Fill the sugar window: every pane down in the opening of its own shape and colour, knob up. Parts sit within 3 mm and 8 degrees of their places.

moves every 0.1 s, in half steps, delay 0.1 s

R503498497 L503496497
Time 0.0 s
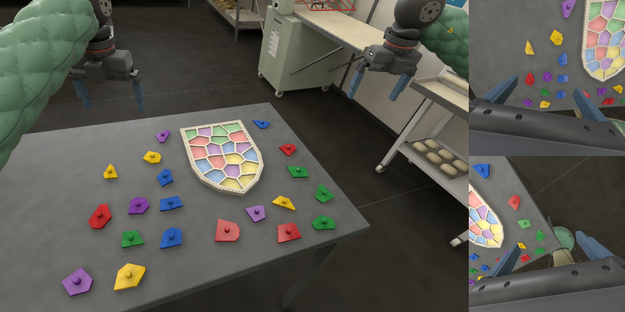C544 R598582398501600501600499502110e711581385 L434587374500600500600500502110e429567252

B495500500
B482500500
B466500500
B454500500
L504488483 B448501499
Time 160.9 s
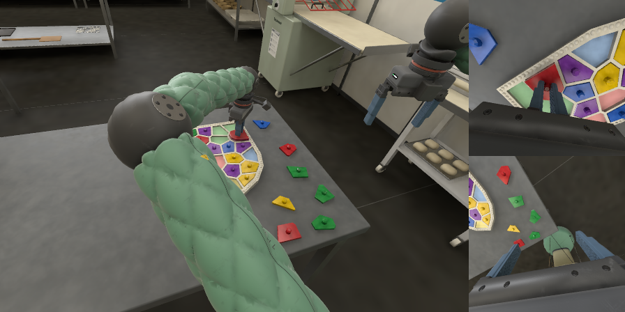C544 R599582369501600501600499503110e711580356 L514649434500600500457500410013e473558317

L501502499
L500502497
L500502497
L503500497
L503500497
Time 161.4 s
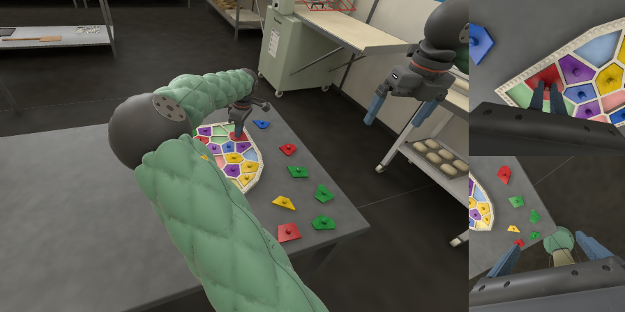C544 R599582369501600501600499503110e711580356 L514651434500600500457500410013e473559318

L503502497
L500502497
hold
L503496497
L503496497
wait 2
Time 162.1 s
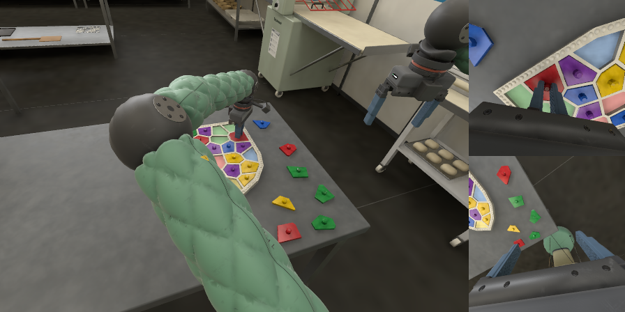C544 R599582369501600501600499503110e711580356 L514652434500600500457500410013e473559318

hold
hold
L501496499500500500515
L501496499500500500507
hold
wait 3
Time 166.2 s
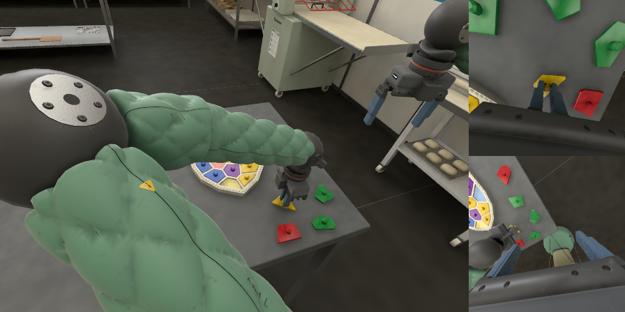C544 R599582369501600501600499503110e711581356 L548654360500600500518500402013e462538288

hold
L501492499500500500504
L501488499
L501480499
L499474499
L493466501
L481458506500498500500
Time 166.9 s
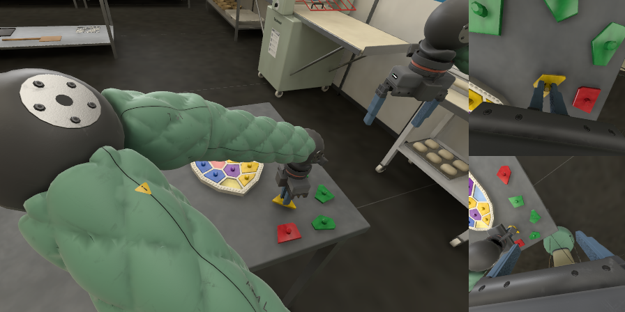C544 R599582369501600501600499503110e711581356 L548650360500600500518500402013e461537286

L455454516500494500500
L428458524500492500500
L413468529500490500500
L409478533500488500500
L409486536500488503500
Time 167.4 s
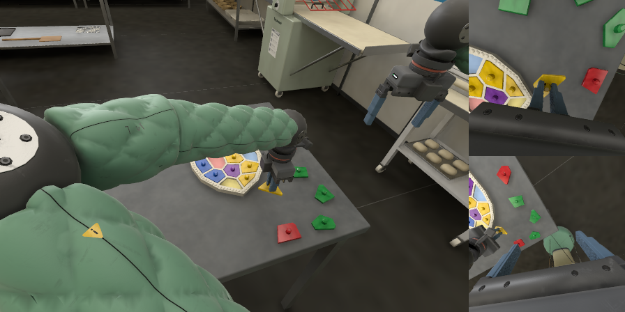C544 R599582369501600501600499503110e711581356 L531641366501600500524499403013e452541275

L406492536500490503500
L415502531501490501500
L431514525501492501500
L454524514501494501500
L476528506
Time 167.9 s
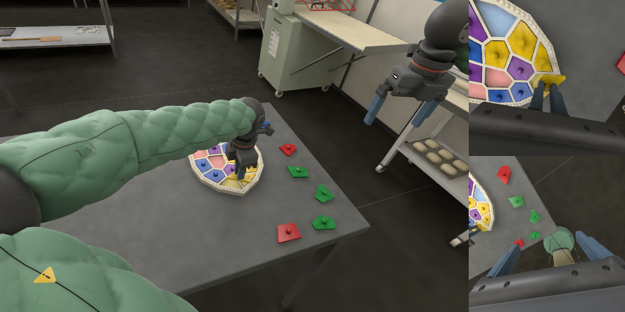C544 R599582369501600501600499503110e712581356 L510642374501600500532499405013e446548270

L490528501
L497522500
L501510499
hold
hold
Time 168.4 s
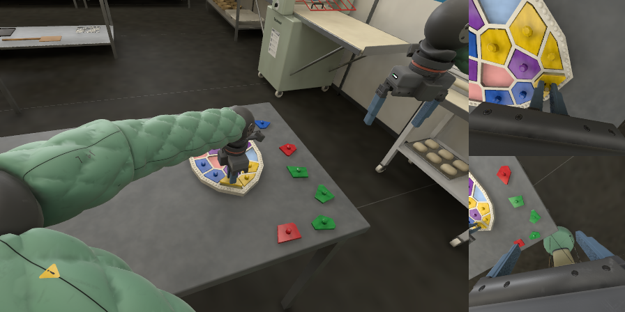C544 R599582369501600501600499503110e712581356 L507648375500600500533500406013e446550272

hold
L503500497
L503502497
L502502496
L502502496
L502502496
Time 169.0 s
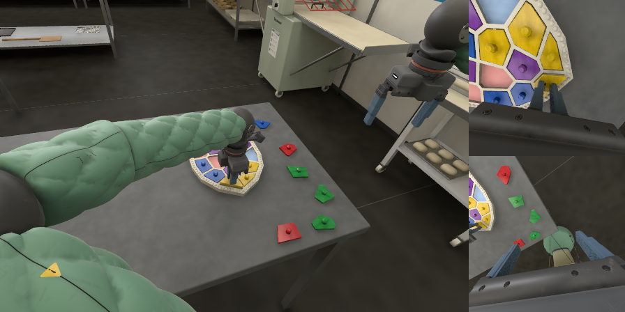C544 R599582369501600501600499503110e711581356 L507649375500600500533500406013e446550272

L503502497
L501502499
L501502499
L501502499
L503504497
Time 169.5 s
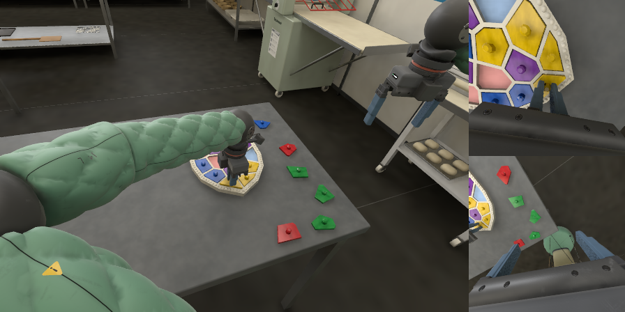C544 R599582369501600501600499503110e712581356 L507651375500600500533500406013e446550272

hold
L502502496
hold
hold
L501496499
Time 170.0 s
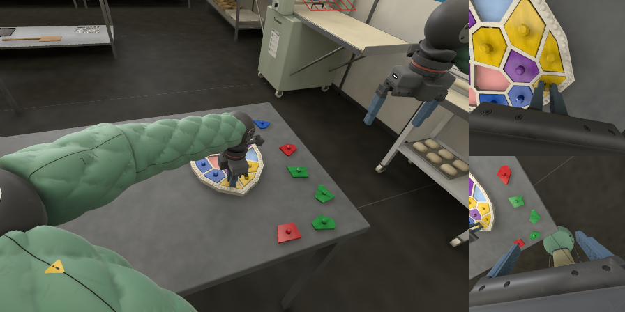C544 R599582369501600501600499503110e712581356 L507652374500600500533500406013e446551272

hold
hold
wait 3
L503496497500500500514
L503496497500500500507
hold
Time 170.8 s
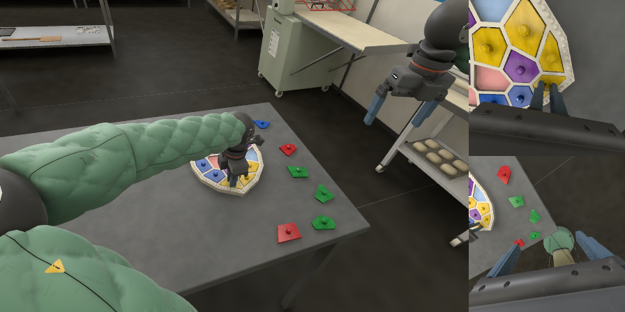C544 R599582369501600501600499503110e711581356 L508652375501600500533500406027e446551273

hold
hold
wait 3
L500482497
L502468496500498500512
L514454485500492500500
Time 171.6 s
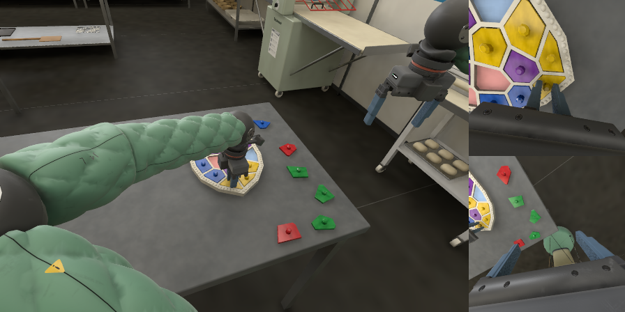C544 R599582369501600501600499503110e711581356 L507650374501600500533500406020e446550271

L528448472500486500500
L546454453501478501500
L557468441500472500500
L563478435499470501500
L563484435499468501500
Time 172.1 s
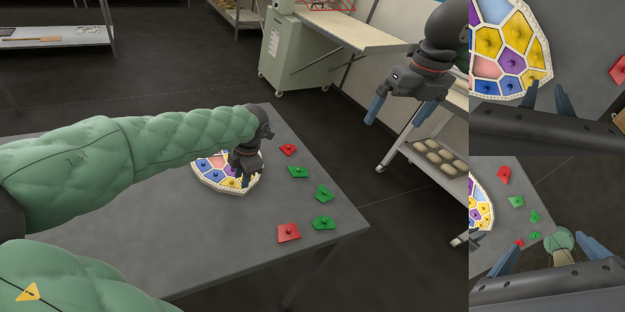C544 R599582369501600501600499503110e712581356 L517640364501600500549500413032e448543266

L562492437500468500500
L560500438499468499500
L560504438499468499500
L564506437500468500500
L564510437500468500500
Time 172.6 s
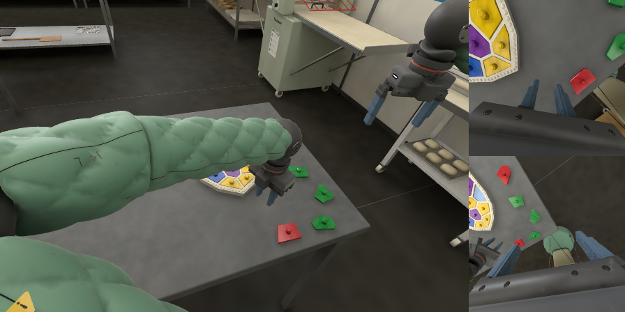C544 R599582369501600501600499503110e711581356 L533640348500600500573500431032e453534264

L561516440499470499500
L551524446499474499500
L539530457500480500500
L526534472500486500500
L514534485
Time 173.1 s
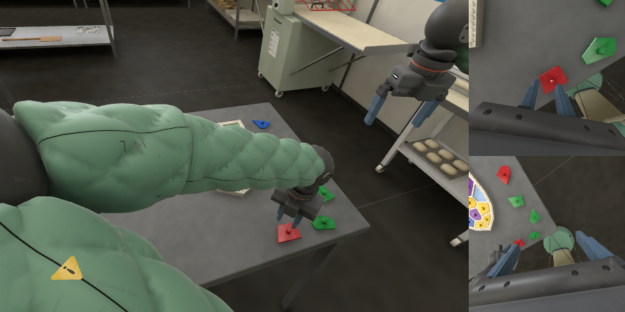C544 R599582369501600501600499503110e711581356 L546647335500600500586500450032e460527269

L506530495
L503522497
L503510497
hold
hold
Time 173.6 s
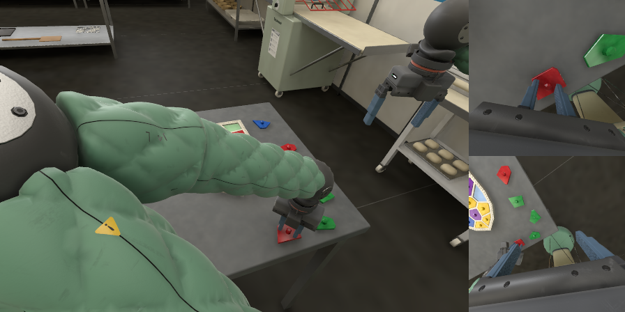C544 R599582369501600501600499503110e711581356 L547653334500600500587500451032e461528273

hold
L501500499
L501504499500498500477
hold
L501498499500500500500
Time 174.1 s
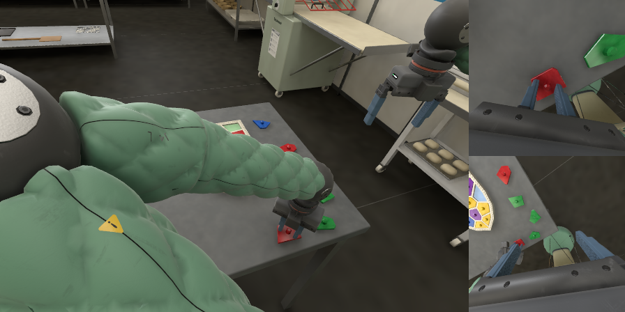C544 R599582369501600501600499503110e711581356 L547654334500600500587500451026e461528273

hold
hold
hold
L501498499500500500495
L501498499500500500504
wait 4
L503494497
L501490499
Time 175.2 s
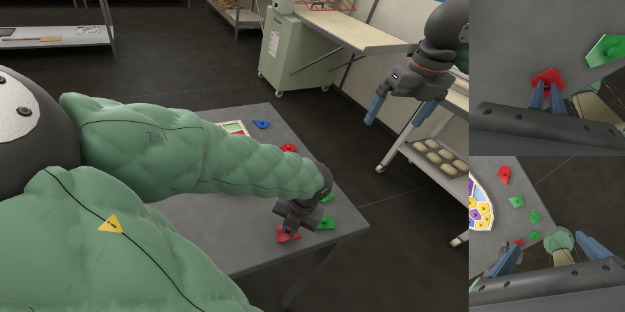C544 R599582369501600501600499503110e711581356 L547654335500600500587500451013e461529273

L501482499
L500476500500502500500
L490468509500508500500
L477464523501518501500
L465468536500526500500
